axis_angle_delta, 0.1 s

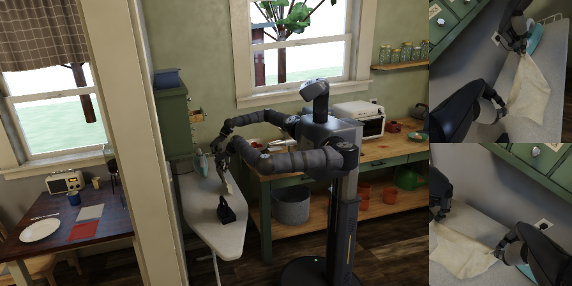R 506 -409 1087, 1 16 -99, 100 0 1, 0, tips 15 41 125, 16 54 126, 7 45 63, -10 43 56, -22 42 51. L 507 -235 1075, 1 0 -100, -75 66 -1, 0, tips 15 -39 124, 17 -54 125, 6 -44 67, -10 -42 59, -21 -41 54. Camera 763 1162 1794, -14 -92 -36, -98 19 -10

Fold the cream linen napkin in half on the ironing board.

right position: -1.9 0.0 2.3; rotation: 0.21 -0.02 -0.98 7.7; thumb: 0.1 1.3 -0.4; index: 0.2 -1.5 -0.6; middle: 0.0 -0.1 0.1; ring: 0.0 0.0 0.0; little: 0.1 -0.1 0.1
left position: -1.9 0.1 2.1; rotation: 0.32 0.49 0.81 1.2; thumb: 0.0 -0.5 -0.1; index: 0.1 0.4 -0.1; middle: 0.0 0.0 0.0; ring: -0.1 0.0 0.0; little: 0.0 0.0 -0.1
